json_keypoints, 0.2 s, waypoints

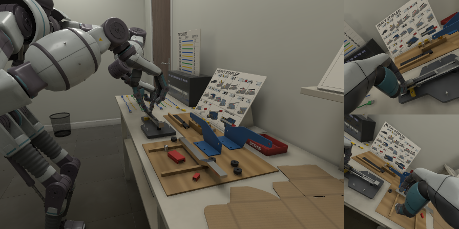R 559 -359 203, 0 0 -100, 98 22 0, 41, tips 21 27 153, 30 88 154, 5 89 154. L 568 -32 79, 9 -1 -100, -95 -31 -8, 1, tips 22 -40 154, 24 -68 155, 8 -56 79. Camera 534 -1143 385, 14 95 -30, 99 -14 0
{"right": {"points": [558.7, -359.0, 323.4, 529.3, -365.7, 203.4, 588.5, -352.4, 203.5], "thumb": [20.8, 27.5, 152.7], "index": [30.0, 88.4, 154.3], "middle": [5.5, 88.6, 154.1]}, "left": {"points": [557.7, -30.6, 198.1, 558.0, -34.9, 77.8, 578.1, -28.2, 79.5], "thumb": [21.7, -40.3, 153.6], "index": [24.5, -68.3, 155.4], "middle": [8.5, -55.7, 79.1]}}

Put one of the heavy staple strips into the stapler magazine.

{"right": {"points": [558.8, -359.1, 323.3, 529.5, -365.8, 203.2, 588.5, -352.5, 203.3], "thumb": [21.0, 27.5, 152.7], "index": [30.0, 89.2, 154.6], "middle": [5.5, 88.5, 154.1]}, "left": {"points": [558.4, -30.7, 195.2, 559.5, -34.7, 74.8, 578.4, -28.4, 76.5], "thumb": [22.7, -53.3, 150.6], "index": [26.5, -56.3, 151.4], "middle": [8.5, -54.9, 79.6]}}
